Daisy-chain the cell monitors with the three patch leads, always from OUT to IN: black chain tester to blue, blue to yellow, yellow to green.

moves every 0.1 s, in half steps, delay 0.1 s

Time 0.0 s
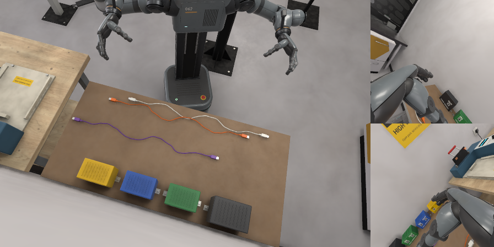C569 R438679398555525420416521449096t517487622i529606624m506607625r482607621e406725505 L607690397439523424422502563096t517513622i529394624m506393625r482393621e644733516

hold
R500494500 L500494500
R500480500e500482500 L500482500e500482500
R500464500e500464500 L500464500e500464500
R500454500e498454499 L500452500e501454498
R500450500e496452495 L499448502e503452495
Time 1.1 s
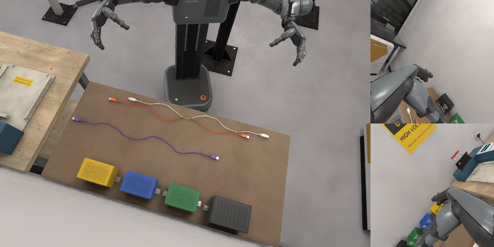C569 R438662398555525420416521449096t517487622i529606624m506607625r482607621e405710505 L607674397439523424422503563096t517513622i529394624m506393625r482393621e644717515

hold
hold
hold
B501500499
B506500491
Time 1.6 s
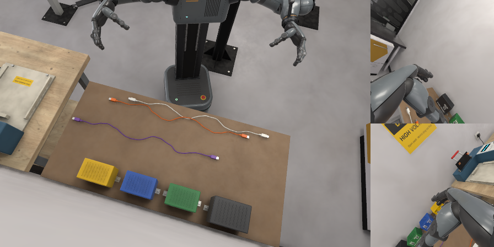C569 R438663398555525420416521449096t517487622i529606624m506607625r482607621e406709505 L607674397439523424422502563096t517513622i529394624m506393625r482393621e644717516

B514500477
R498502496 B525499459
L497504490 B534498445
B540498436
R496502495 L495500494 B544497432
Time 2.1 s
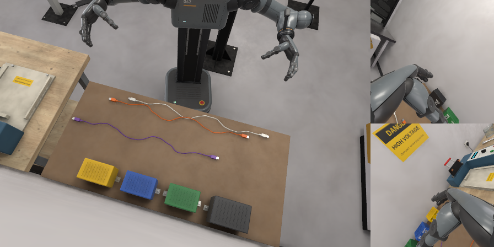C569 R424663399544525413410521461096t517487622i529606624m506607625r482607621e407709508 L592674375429523433432502573096t517513622i529394623m506393625r482393621e644717493

B545497431
B542497434
B537498443
B531498453
B522499467
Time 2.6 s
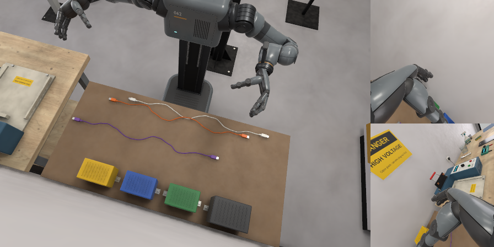C569 R400663403522525406404521483096t517487622i529606623m506607625r482607621e409709515 L557674340415523452451502587096t517513622i529394623m506393625r482393621e636717441

R504498505 L504498505 B512499484
R505498503 L507498507
R507496505
hold
hold
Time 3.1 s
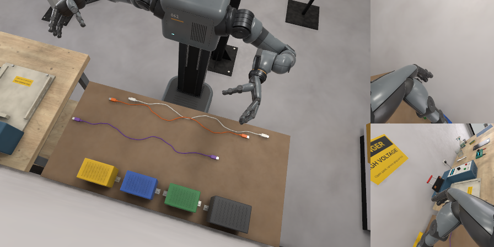C569 R396662405517525405403521488096t517487622i529606623m506607625r482607621e410709515 L551674335413523456455502589096t517513622i529394623m506393625r482393621e632717428

hold
B500500500
Lm500508500r500502501
Lm500530495r502525501
Lm500553475r505554485
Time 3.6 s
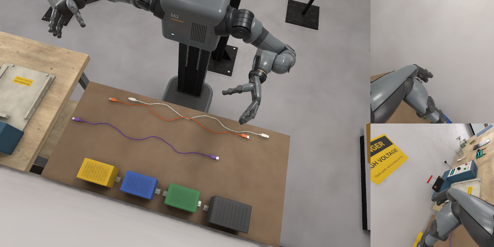C569 R396663405518525405403521487096t517487622i529606623m506607625r482607621e410709515 L550674335413523455455502589096t517513622i529394623m506398625r482395622e632717429

Li500501500m500551455r504559459
Lm500530458r502539447
Lm500510475
hold
Lr500500495
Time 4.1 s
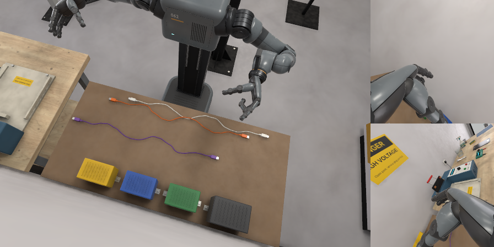C569 R396663405518525405403521488096t517487622i529606623m506607625r482607621e410709515 L550674335413523455455502589071t517513622i529395624m506456576r487460569e632717429

hold
Rm500492500r500498500
Rm500470495r502475501
Rm500447475r505446485
Ri500499500m500448455r504441460
Rm500470458r502462447
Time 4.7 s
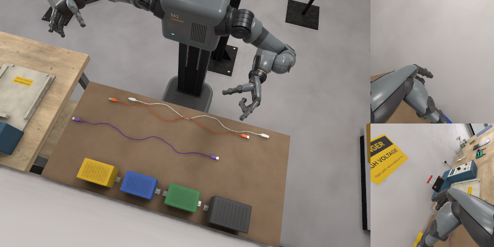C569 R396663405518525405403521488086t517487622i529606623m506574618r485579621e410709515 L550674335413523455455502589071t517513622i529395624m506456575r487460567e632717429

Rm500490475r501486465
Rm500499492
Rm500499498r500500495
R502500497499498494500t500503501i499492501m500500499 L496506495498502506500t500497501i499508501
R507506480496490478500t500508502i499486502 L485528477490506525500t500492502i499514502
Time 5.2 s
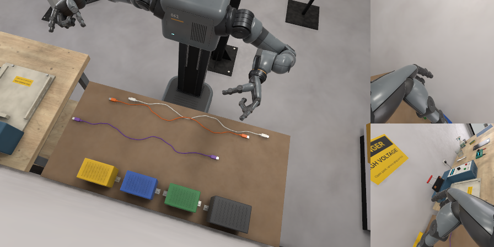C569 R396663405518525405403521488071t517487622i529605624m506544576r487540570e410709515 L550674335413523455455502589071t517513622i529395624m506456575r487460567e632717429

R511510464495482462500t500511502i499485501r500500499 L469548461483510544500t500488502i499515501
R513512458494478454500t500510501i499487500 L458554462483510554500t500490501i499513500
R510510458492480453500t500511500i499489500 L453550473491510557500t500489500i499511500
R507508463492482450500t500510500i499488500 L455542487501512557500t500490500i499512500
R503506468493486451500t500510500i499488500 L462534495509514556500t500490500i499512500
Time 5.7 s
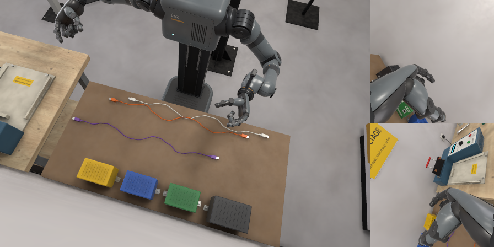C569 R400664396538511408418550472047t517501624i527585625m506544575r487540567e406709510 L542683327409483462462496592047t517499624i527415625m506456575r487460567e620733432

R499504470493488451500t500510500i499489500 L471532496516516556500t500490500i499511500
R496502468493490448500t500509500i500495500 L478530496523518554500t500491500i500505500
R492502467491492447500t500508500i500496500 L486530495525520550500t500492500i500504500
R489502470492494450500t500508500 L492528494528520547500t500492500
R487502473492496450500t500499500i500497500 L499528494532518548500t500501500i500503500
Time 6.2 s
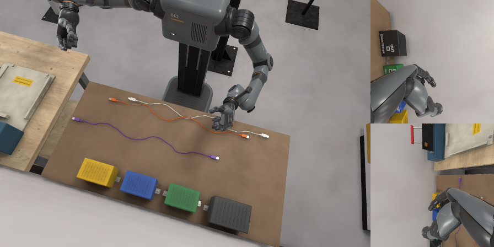C569 R400665387546483413454579460026t517515624i526571625m506544575r487540567e403712503 L535690327423445468485466593025t517485624i526429625m506456575r487460567e616737431

R484502474490498449500t500509498i499488497m500500498r500500498 L502526494533518546500t500491498i499511497m500500498r500500499
R484504474490500449500t500503500i500501500m500499500r500500499 L503524492535518544500t500497500i500499500m500500499r500499500
R484504474490502449500t500507499i500497499 L505524489536518543500t500492499i500504499
R486504475490502449500t500501500i501506501m500500501r500500501 L508522489536516543500t500499500i501494501m500500501r500500501
R489506477487500449500 L510522490539514542500
